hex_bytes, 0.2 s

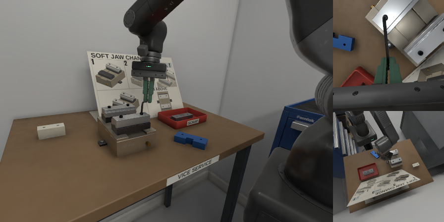R -54 140 550, -1 99 -15, -100 0 9, 4. Camera 265, 2 31 95, 100 -7 0

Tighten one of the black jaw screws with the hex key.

8317CD7BF7F370D8CCFED
